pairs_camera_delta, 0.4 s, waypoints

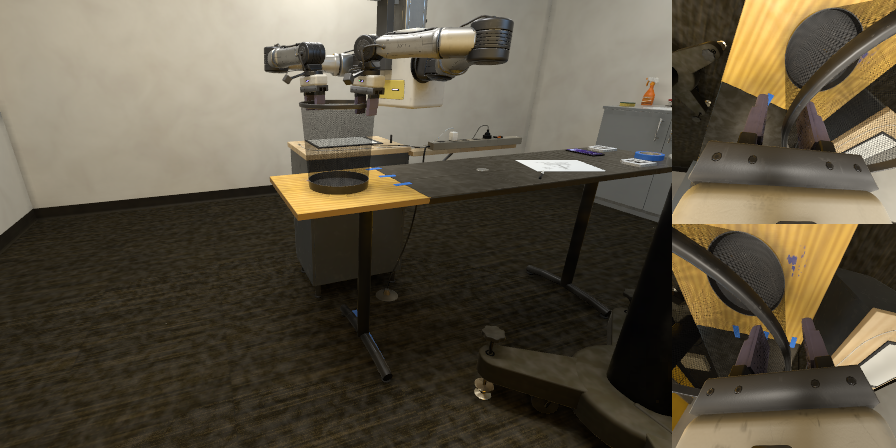R -74 -419 1315, 5 94 33, -67 -21 71, 43. L 93 -352 1142, -3 91 42, -67 -33 67, 38. Base. Camera 1111, -1 -93 -37

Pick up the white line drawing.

R: position x=-2 y=-55 z=-21 rotation rx=+2.6 ry=-0.7 rz=+1.7 grip=+18 | L: position x=-1 y=-54 z=-23 rotation rx=-2.1 ry=+0.7 rz=-1.7 grip=+22 | base forward=+0 left=+0 turn_left=+0.0
